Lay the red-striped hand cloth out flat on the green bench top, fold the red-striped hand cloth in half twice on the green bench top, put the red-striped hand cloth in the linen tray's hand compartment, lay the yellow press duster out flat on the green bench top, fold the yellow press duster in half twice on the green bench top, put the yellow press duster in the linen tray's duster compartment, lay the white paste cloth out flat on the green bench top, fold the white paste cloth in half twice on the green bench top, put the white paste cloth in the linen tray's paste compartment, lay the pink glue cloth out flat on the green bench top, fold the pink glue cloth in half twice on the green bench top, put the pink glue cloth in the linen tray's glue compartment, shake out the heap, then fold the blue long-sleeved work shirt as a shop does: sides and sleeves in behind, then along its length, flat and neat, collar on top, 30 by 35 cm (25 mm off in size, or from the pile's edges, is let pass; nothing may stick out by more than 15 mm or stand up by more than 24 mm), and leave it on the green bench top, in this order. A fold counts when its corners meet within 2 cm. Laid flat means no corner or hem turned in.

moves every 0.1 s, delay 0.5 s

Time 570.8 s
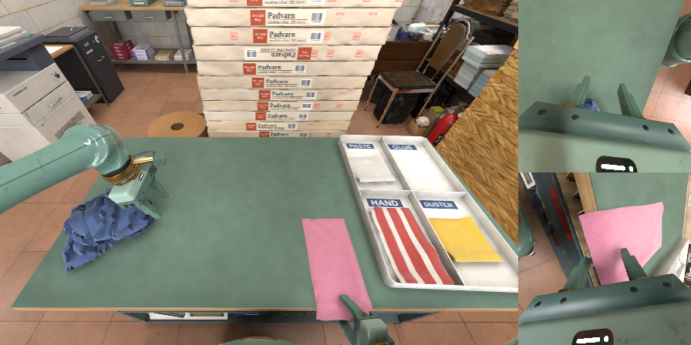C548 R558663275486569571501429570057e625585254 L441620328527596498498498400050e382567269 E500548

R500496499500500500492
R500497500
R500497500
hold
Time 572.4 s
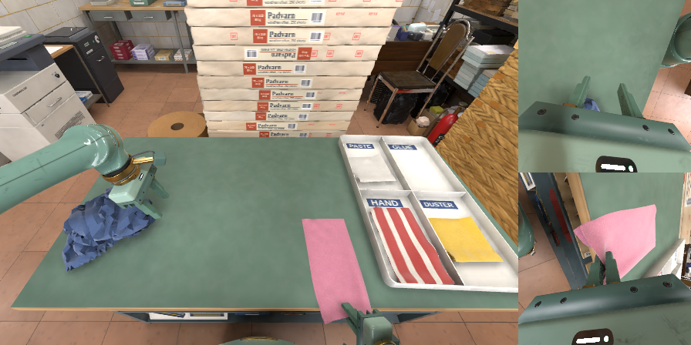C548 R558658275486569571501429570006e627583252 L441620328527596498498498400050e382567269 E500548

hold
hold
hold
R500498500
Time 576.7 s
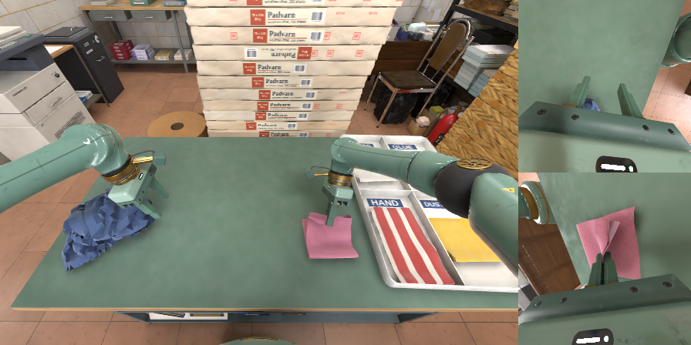C548 R557648328485581444501557582002e588567300 L441620328527596498498498400050e381567269 E500548

hold
R500499500
hold
hold
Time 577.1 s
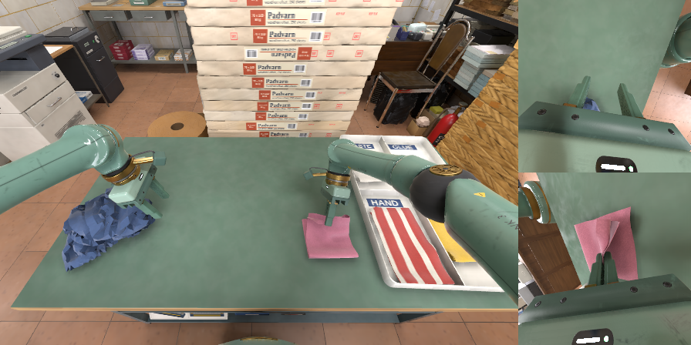C548 R557649329486580441501559580002e580571301 L441620328527596498498498400050e381567269 E500548

hold
R500500501501500500514
R500500503502500500518e503503499
R500500504502500500500
R500500504502500500517
R500499506503500500500
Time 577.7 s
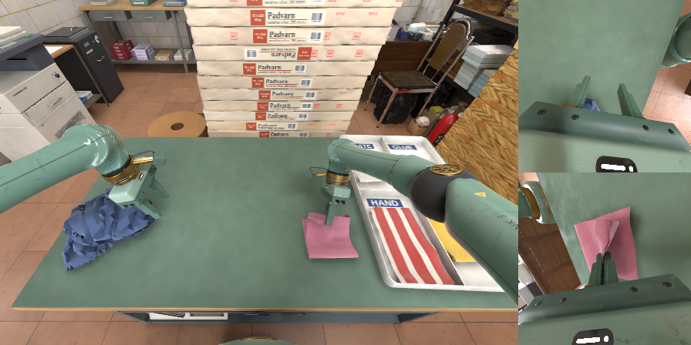C548 R557649329486580441501559581002e580571301 L441620328527596498498498400050e382567269 E500548

R500498508504500500517
R500498509504500500500
R500497510504500500500
R500491510505500500500e508496500
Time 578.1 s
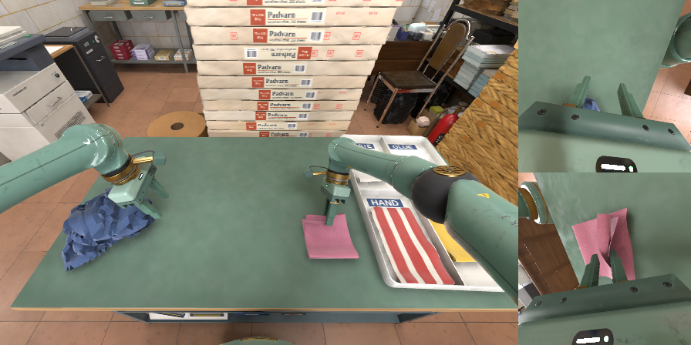C548 R557649331486581443501557582034e581571300 L441620327527596498498498400050e381567269 E500548

R500485509506500500504
R501481509507500500500
R500482507508500500495
R499485499510500499500
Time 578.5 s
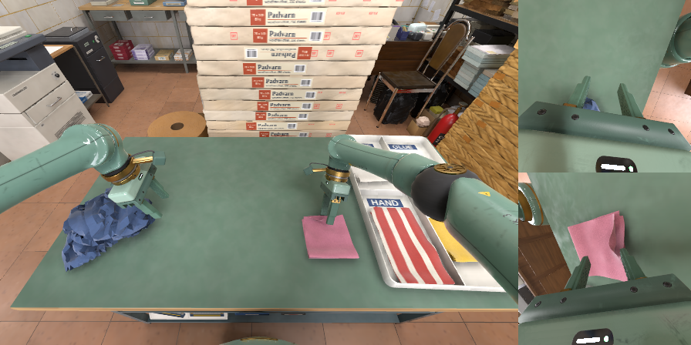C548 R557649334486584448501553585054e580571301 L441620328527596498498498400050e381567269 E500548

R497489490512500498491
R497491485514499498500
R496491483514499499496
R496491482513499499500
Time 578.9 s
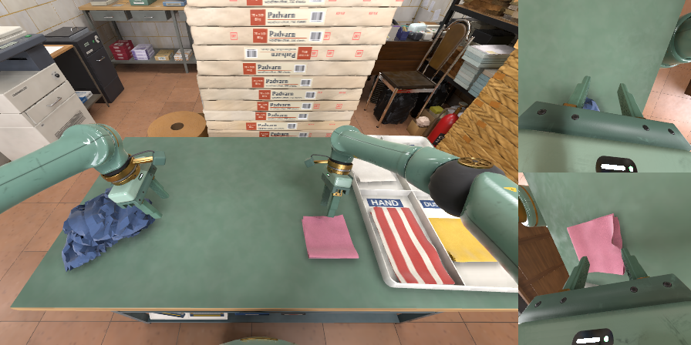C548 R557642338486589456501545589058e586567301 L441620328527596498498498400050e381567269 E500548

R496492483512499498500
R498495489508500499500
R499498496
hold
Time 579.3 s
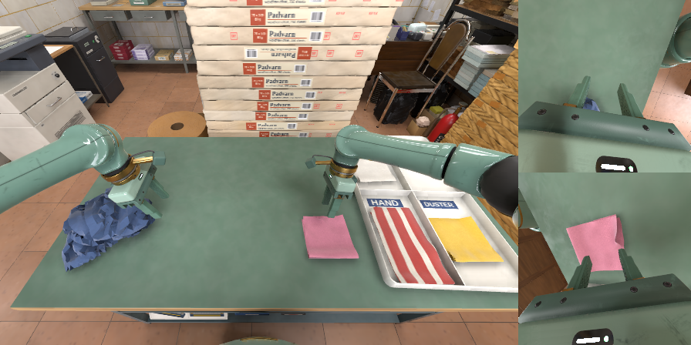C548 R556638334489596473501527596045e601561297 L441620328527596498498498400050e381567269 E500548

hold
R502508497502499498508
R505516493505499497516
R506519492506500496500
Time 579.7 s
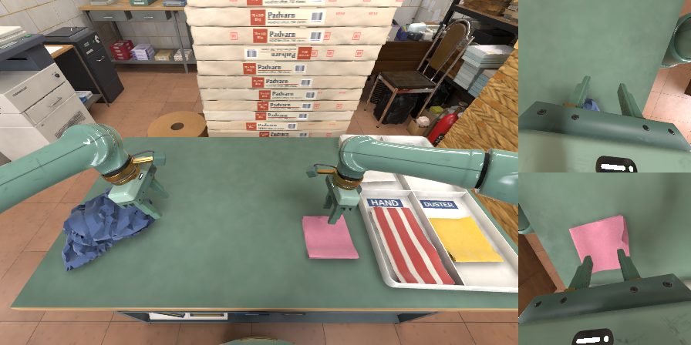C548 R555635329491599488501512599045e611558291 L441620328527596498498498400050e382567269 E500548

R507519493506500496509
R507519493506500496500
R506518494506500497500
R504511496504499498500
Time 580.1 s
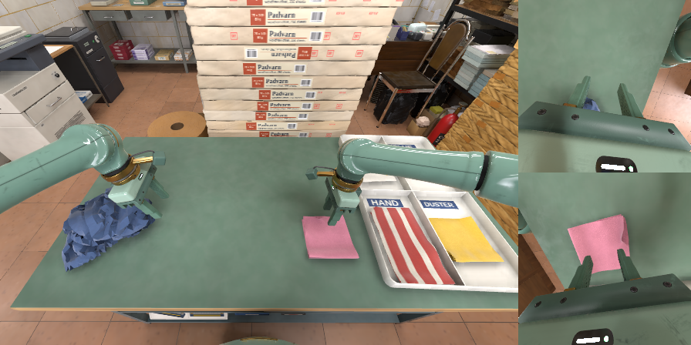C548 R555638328493599490501510599059e611559291 L441620328527596498498498400050e382567269 E500548

hold
R500500500
hold
R500501500500500500487
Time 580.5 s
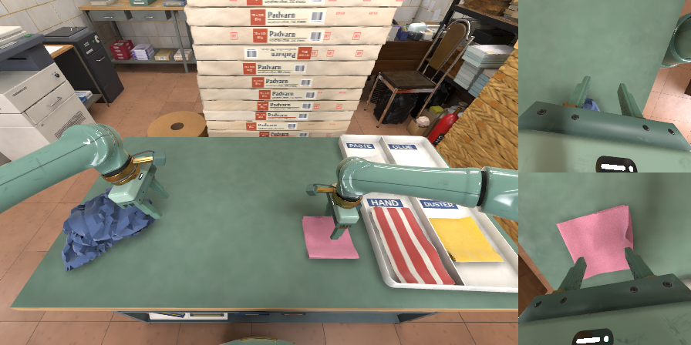C548 R558647325499600500501500600070e613563288 L441620328527596498498498400050e382567269 E500548

R500505500e498500502
R499510501500500500475
R499512502
R500512501
R500512499
